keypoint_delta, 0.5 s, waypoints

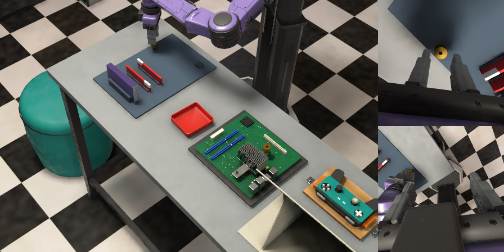R -257 992 1627, 0 100 0, -27 0 96, 94. L -132 1261 1485, -1 100 0, -16 0 -99, 36. Base. Camera 1325, 0 76 64, 100 0 0

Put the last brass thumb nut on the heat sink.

R500500500 L499529500503501506502500497 B500500500
